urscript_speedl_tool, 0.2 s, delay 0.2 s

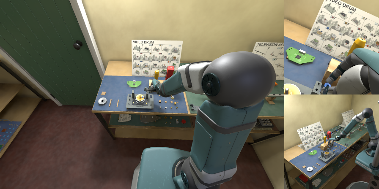R 56 609 496, -32 94 14, 17 -9 98, 0, tips 15 36 124, 16 58 125, 6 44 63. Base. Head 10 53. Camera 729, 0 80 60, 100 0 0

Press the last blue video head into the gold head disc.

speedl(in_tool([0.082, -0.045, 0.091, 0.08, 0.05, -0.22]), a=5)
rq_move(255)
set_thumb([0.000, 0.000, 0.000])
set_index([0.000, 0.000, 0.000])
set_middle([0.000, 0.000, 0.000])
set_base([0.000, 0.000, 0.00])
set_head([0.00, 0.00])
